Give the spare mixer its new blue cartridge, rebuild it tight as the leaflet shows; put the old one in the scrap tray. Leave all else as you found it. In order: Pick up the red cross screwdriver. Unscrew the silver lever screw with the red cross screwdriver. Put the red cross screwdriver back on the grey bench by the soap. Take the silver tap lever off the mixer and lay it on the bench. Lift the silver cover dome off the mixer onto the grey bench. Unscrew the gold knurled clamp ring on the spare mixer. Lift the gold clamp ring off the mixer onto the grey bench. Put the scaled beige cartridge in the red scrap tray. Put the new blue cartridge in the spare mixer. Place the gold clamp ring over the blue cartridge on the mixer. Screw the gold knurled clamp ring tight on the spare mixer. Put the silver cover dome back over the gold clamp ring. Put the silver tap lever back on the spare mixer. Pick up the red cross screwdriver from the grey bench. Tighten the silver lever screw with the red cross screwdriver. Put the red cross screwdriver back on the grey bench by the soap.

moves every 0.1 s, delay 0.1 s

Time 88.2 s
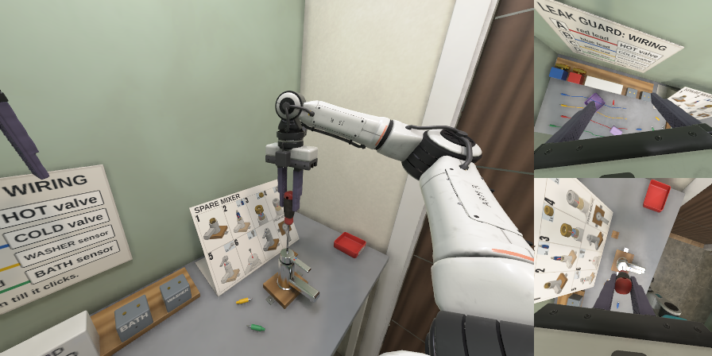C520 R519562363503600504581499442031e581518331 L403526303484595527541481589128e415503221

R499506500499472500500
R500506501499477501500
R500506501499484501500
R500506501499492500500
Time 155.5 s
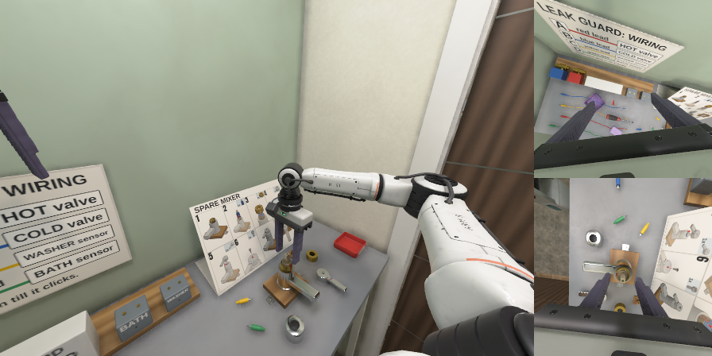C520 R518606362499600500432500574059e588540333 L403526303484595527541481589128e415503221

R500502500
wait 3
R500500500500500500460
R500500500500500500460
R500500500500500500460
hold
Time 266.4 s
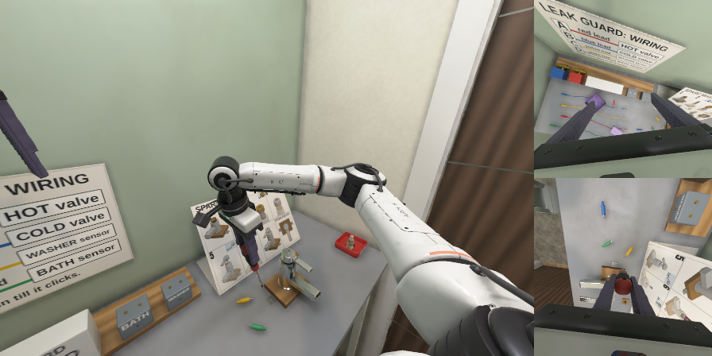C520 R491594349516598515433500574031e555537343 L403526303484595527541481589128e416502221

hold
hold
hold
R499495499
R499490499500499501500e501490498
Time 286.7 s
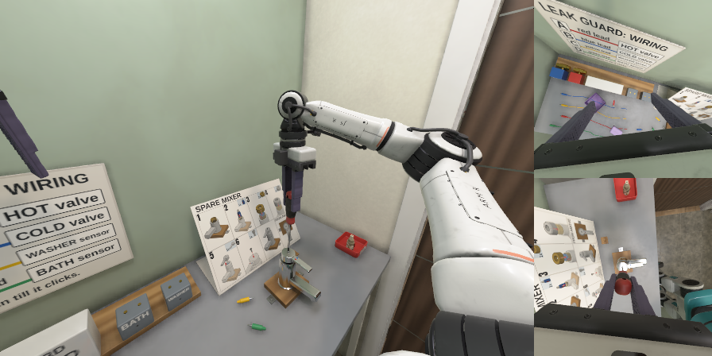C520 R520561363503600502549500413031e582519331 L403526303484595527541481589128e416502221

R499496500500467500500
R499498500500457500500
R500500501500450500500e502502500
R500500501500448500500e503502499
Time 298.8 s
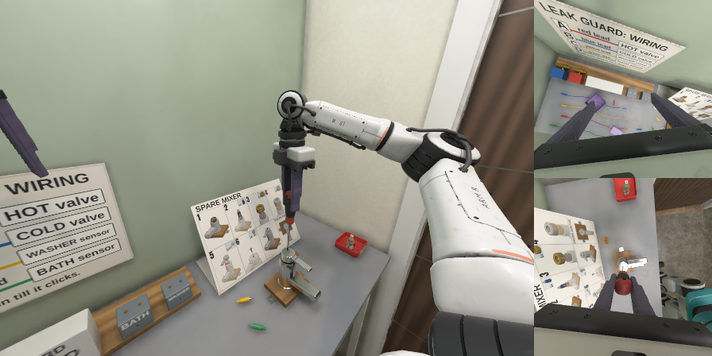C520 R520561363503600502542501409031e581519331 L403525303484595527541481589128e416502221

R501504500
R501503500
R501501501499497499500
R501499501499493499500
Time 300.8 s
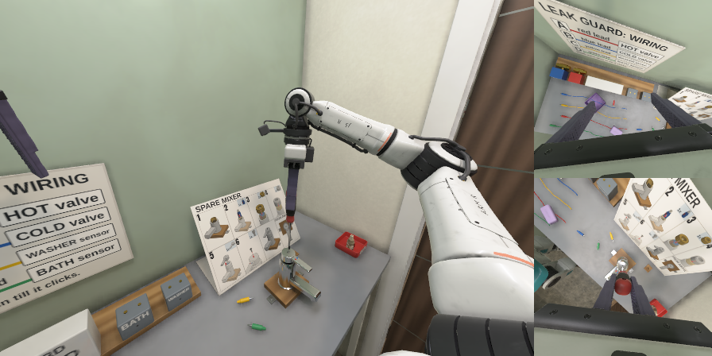C520 R519560363496600499498500600031e583524332 L403526303484595527541481589128e416502221

R500500499501450500500e497501502
R500500500500450500500e497500502
R500499500500450500500e496499502
R500499499500450500500e496499502
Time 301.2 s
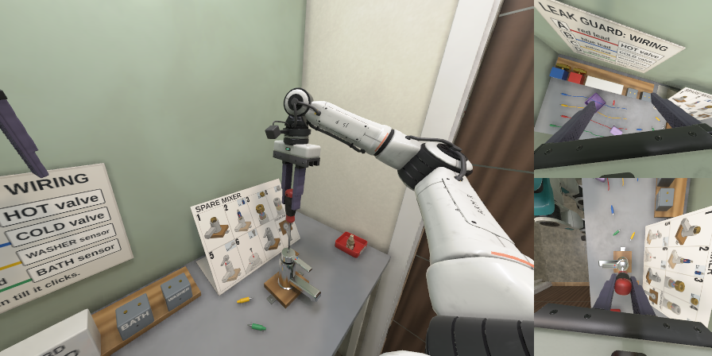C520 R519560362497600497429500570031e582524333 L403526303484595527541481589128e416502221

R501500499500450500500e496500502
R501500500500450500500e496500502
R501500500500450500500e496500502
R500500500500450500500e496499501
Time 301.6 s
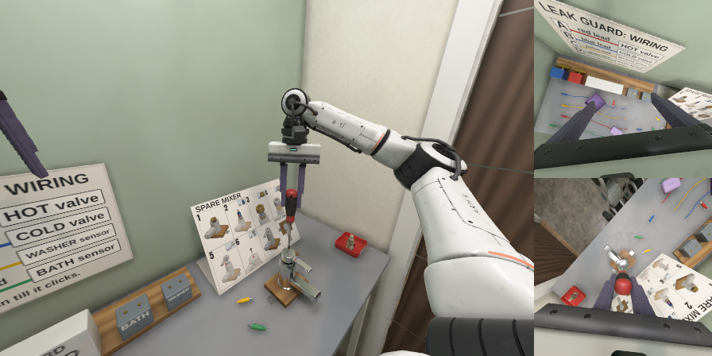C520 R519560362499600495401500510031e581524333 L403526303484595527541481589128e416503221

R500500500501455500500
R500500500501462500500
R501500500500473499500
R500500500500484499500
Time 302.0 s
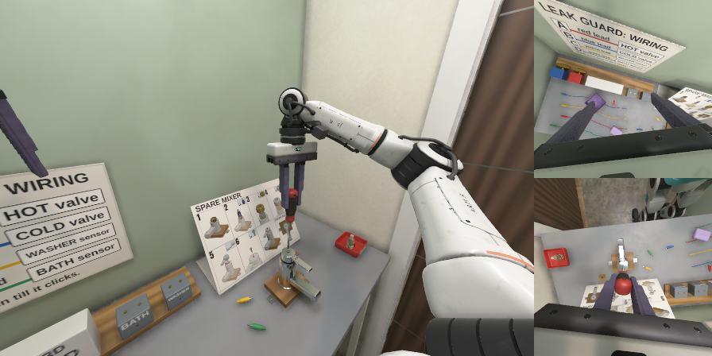C520 R520560362502600496414500449031e579524334 L403525303484595527541482589128e416502221

R499500501500492500500
R500500500
hold
hold
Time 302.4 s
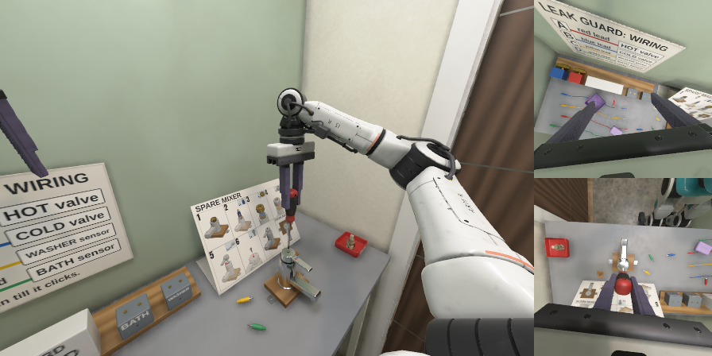C520 R520560362503600497420500440031e579524334 L403525303484595527541481589128e416502221

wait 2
R500501500
R500502499
R500503499
R500504499499502500500
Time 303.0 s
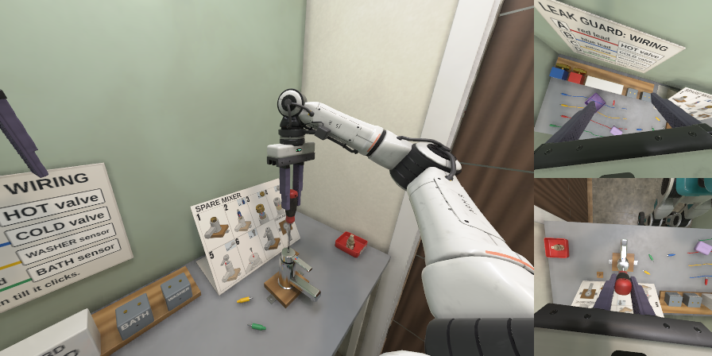C520 R520561362503600497420500440031e579525334 L403525303484595527541481589128e416502221

R500504500499505500500
R500503500500510500500e503498498
R500503500500516500500
R500503500500525500500
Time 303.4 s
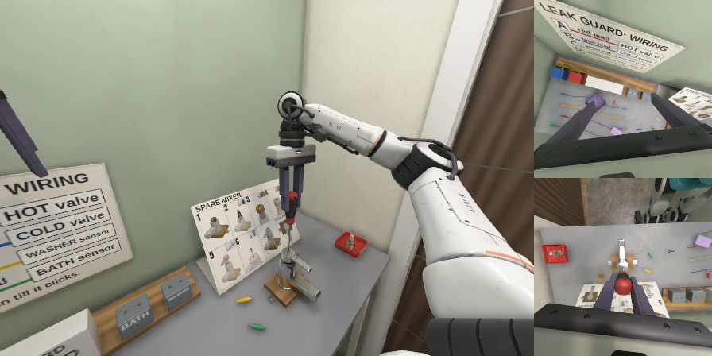C520 R520562362502600496414500450031e580525334 L403526303484595527541481589128e416502221

R500502500500535500500
R499502500500543500500
R499501500500549500500
R500501500500552500500e505499497
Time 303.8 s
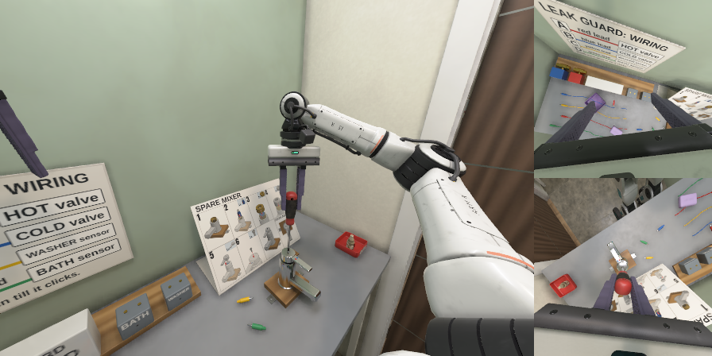C520 R519562362499600496401500514031e581525333 L403526303484595527541481589128e416502221

R500501501500553500500e506498497
R500501501500553500500e505500498
R500502501500553500500e504500498
R500502501500553500500
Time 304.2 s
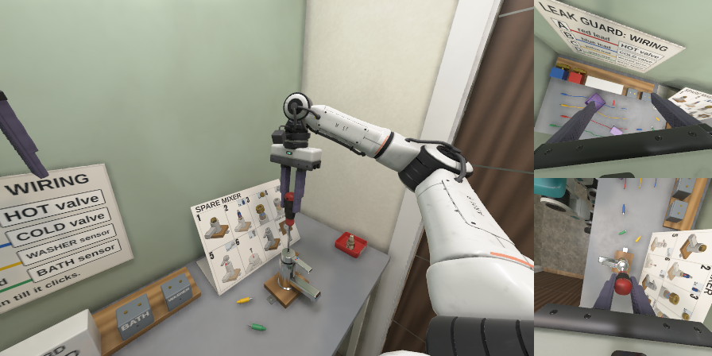C520 R519563362496600497435499576031e583525333 L403526303484595527541481589128e416502221

R500502502500552499500
R500502501500552499500
R500502501500553499500
R501501501500553500500e502497498
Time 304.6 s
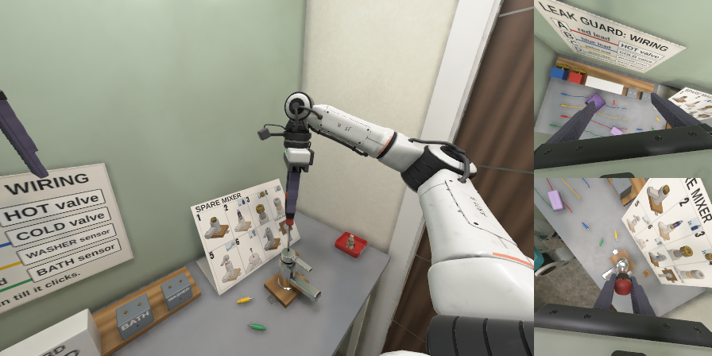C520 R518562362495600501510499600031e584525332 L403526303484595527541481589128e416502221

R502501501500553500500e502495497
R501501501500553500500
R501501500500552499500
R501502500499552499500
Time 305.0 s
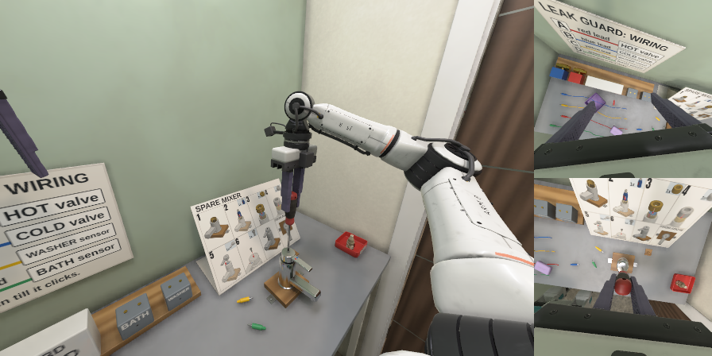C520 R519562363497600504579500561031e584524331 L403525303484595527541481589128e416502221

R501502500499553499500e498494500
R501502500499553499500e497493499
R501502500499552499500e497495499
R501502500499552500500e497496500
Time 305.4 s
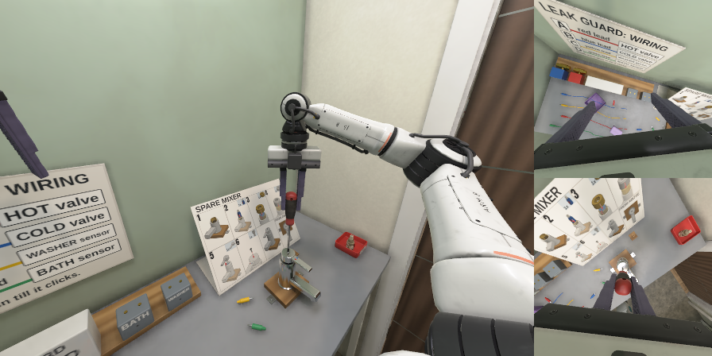C520 R520562363501600505597500475031e583521331 L403526303484595527541481589128e416502221

R501502499499552500500e497495500
R501502499500547500500
R500502499499540499500
R500502500499529499500
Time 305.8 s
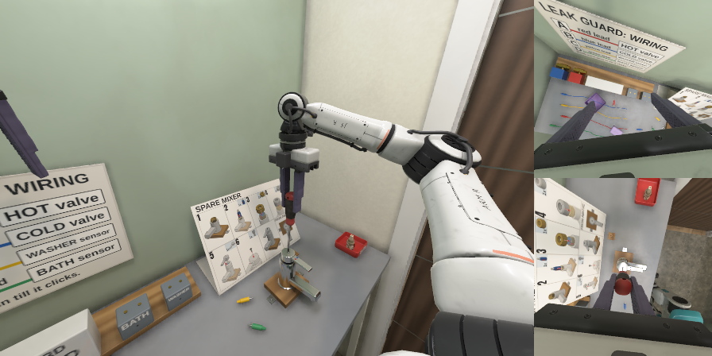C520 R520562363504600503556500417031e582520331 L403526303484595527541481589128e416502221

R500502500499517500500
R501502500500508500500
hold
hold
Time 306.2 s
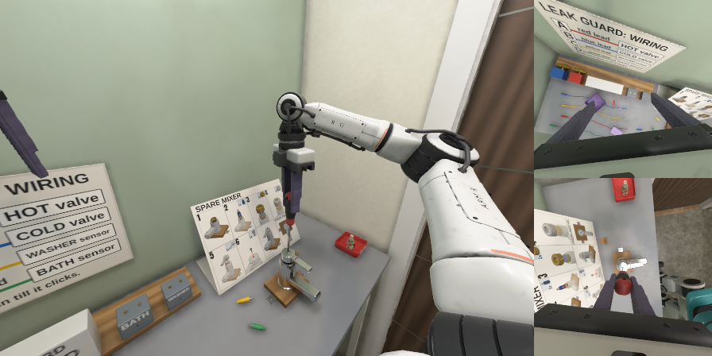C520 R520562363504600502542500409031e582520331 L403526303484595527541481589128e416502221

hold
R500501500
R500500500
R500498500499495500500
R499496500499489500500
R499495499500478500500
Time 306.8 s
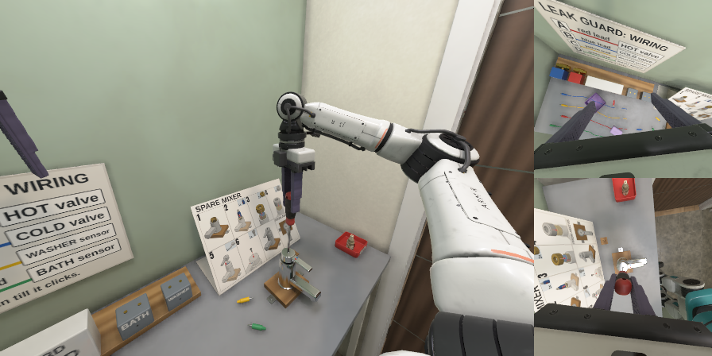C520 R520562363504600502547500411031e581519331 L403526303484595527541481589128e416502221

R499496500500467500500e501499499
R500498501500457500500e502500499
R500498501500450500500e503503500
R500499500500448500500e503505500
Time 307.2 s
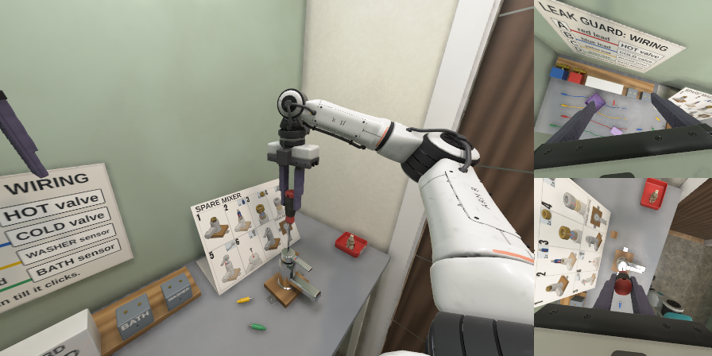C520 R520561363503600503581500441031e582519331 L403526303484595527541481589128e416502221

R499500500500447500500e503505500
R499500500500446500500e503505500
R499500500500446500500e503505500
R499499499500447501500e503505501
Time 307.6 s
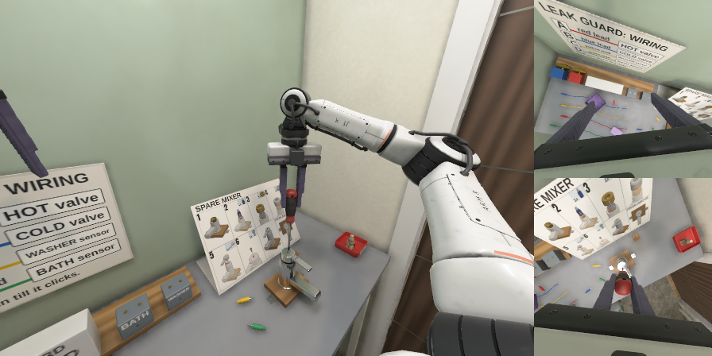C520 R519560363500600504598499519031e583521331 L403525303484595527541481589128e416502221

R500500499500447500500e503504501
R500500499500446500500e501503500
R500500499500446500500e500503501
R500500500500446500500e499502501
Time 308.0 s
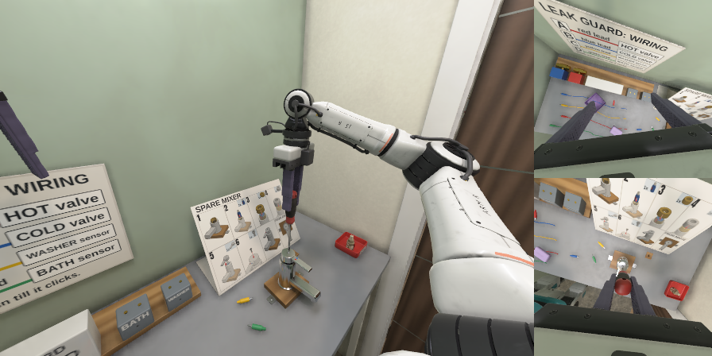C520 R519561362496600502543500590031e584524332 L403526303484595527541481589128e416502221

R500500500500446500500
R500499499500446500500
R500500499500447500500
R500500500500447500500
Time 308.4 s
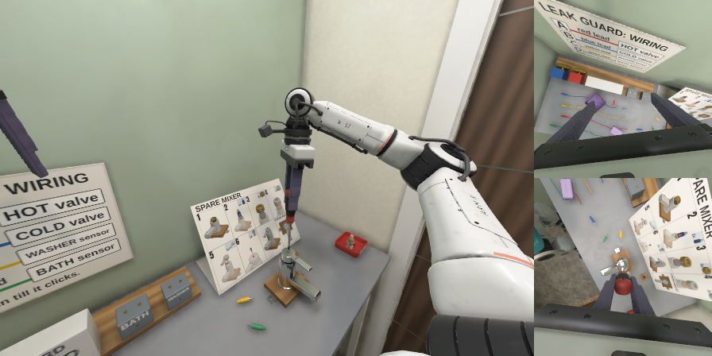C520 R519560362496600499463500593031e583525332 L403525303484595527541481589128e416502221

R500500500500446500500e496497501
R501500500500446500500e497496501
R501500500500446500500e496499502
R501500500500446500500e495500502
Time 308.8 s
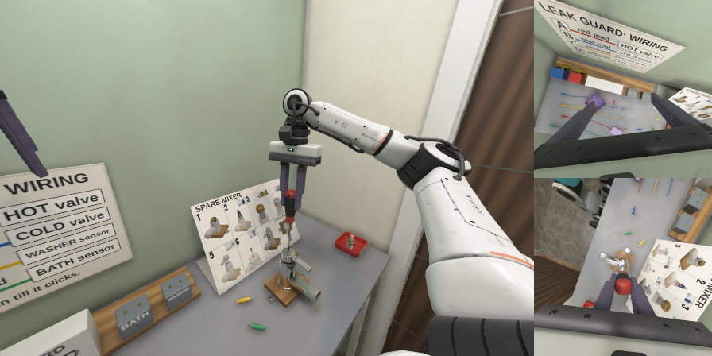C520 R519561362498600496406499535031e581525333 L403526303484595527541481589128e416503221

R500499500500447499500e495499502
R500499499501453500500e496499502
R500500499500460500500e498500500
R501499500500471500500e499499500
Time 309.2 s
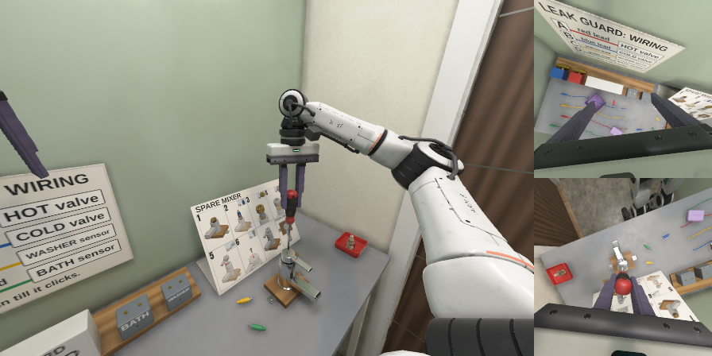C520 R519561362501600496405500468031e580524334 L403526303484595527541481589128e416502221

R501499501500482500500e499498500
R500500500500491500500
hold
R500499500
